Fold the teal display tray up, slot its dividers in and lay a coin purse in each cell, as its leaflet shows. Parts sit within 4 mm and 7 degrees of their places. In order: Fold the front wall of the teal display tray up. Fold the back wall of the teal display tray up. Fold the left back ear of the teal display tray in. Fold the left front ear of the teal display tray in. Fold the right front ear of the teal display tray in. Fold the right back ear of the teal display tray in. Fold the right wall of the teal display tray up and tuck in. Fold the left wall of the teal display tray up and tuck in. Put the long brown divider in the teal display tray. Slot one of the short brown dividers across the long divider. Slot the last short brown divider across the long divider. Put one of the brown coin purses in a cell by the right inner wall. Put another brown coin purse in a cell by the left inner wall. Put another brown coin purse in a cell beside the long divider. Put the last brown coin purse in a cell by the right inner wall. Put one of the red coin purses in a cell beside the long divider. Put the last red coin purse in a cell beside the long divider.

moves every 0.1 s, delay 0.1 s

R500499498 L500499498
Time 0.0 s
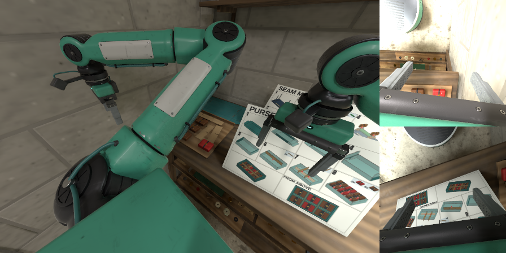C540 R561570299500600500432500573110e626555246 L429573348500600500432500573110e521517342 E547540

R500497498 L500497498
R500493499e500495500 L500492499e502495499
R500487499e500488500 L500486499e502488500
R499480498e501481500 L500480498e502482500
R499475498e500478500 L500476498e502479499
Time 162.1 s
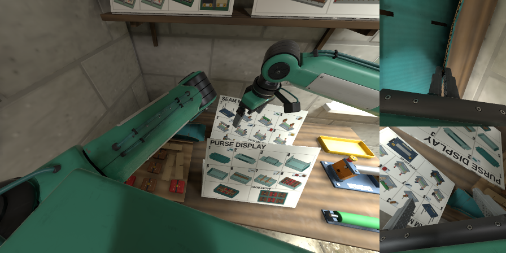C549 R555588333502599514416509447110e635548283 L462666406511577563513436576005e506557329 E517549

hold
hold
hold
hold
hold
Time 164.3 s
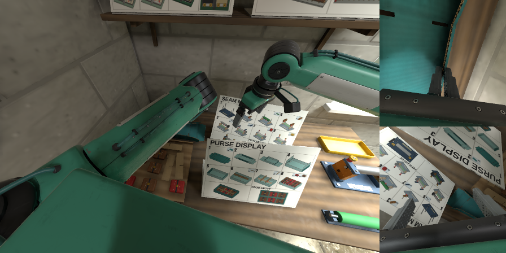C549 R555588333502599514416509447110e635548282 L462666405510577563513437576006e506557329 E517549

hold
hold
hold
hold
hold
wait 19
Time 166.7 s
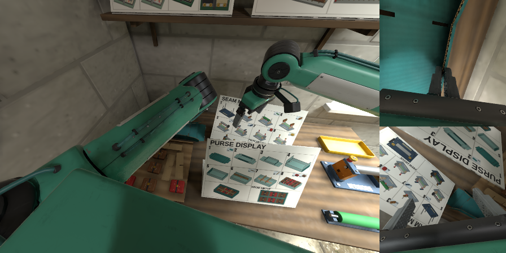C549 R555588333502599514416509447110e635548282 L462666405510577563513437576006e506557329 E517549

hold
hold
hold
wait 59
L499505499
L499502500496499500500
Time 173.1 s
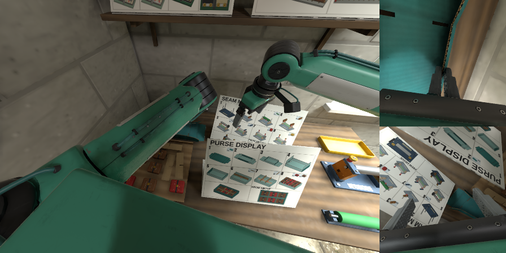C549 R555588333502599514416509447110e635548282 L462666405510577563513437576006e506557329 E517549

L499499502495499500500
L499497502495500501500
L499497502493500501500
L499497501491500501508e482480511
L500496502490500501500
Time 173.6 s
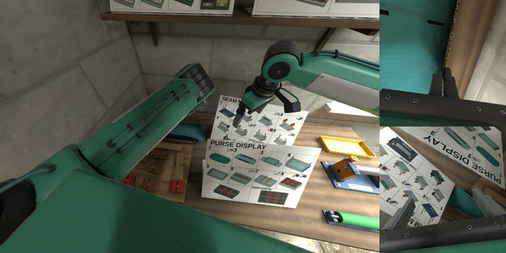C550 R555588332502599514416509447110e635548282 L462664406509583555513444582003e504552330 E517549

L499496502491500502508
L499496501494500501500
hold
L500499499500500500508
L500499500
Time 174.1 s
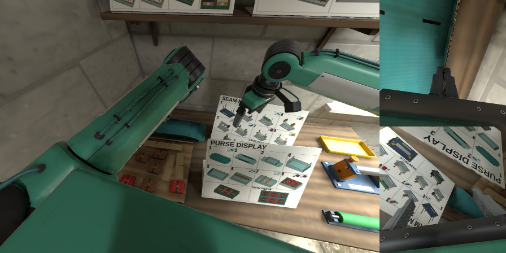C550 R555587332502599514416509447110e635548282 L463663407508588546514453587002e497543333 E517549

hold
L499499500500500500523
L500499501496500500500e495500503
L500498502492500501500e495501503
L500497502490500502500
L500497502489500502500
